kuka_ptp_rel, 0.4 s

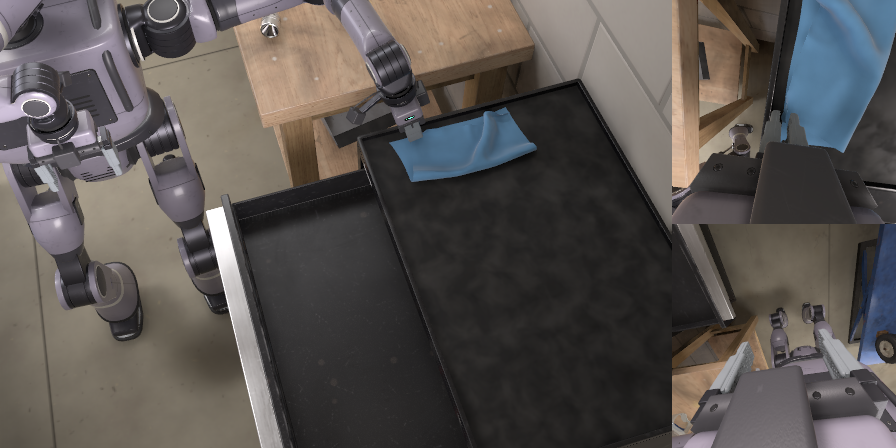R joints 125 -2 -87 79 -56 97 -95, 336 63 1140, 0 0 -100, 0 -100 0, 94. L joints 84 98 -75 93 78 -97 83, 308 641 983, 0 24 -97, 100 0 0, 13. Torso joints 354. Camera 1153 313 2187, -50 10 -86, 27 96 -5

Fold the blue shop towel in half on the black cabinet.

L: PTP_REL {A1 0.38, A2 0.31, A3 0.72, A4 0.53, A5 -0.04, A6 -0.36, A7 0.15}
L: GRIP(0.0)
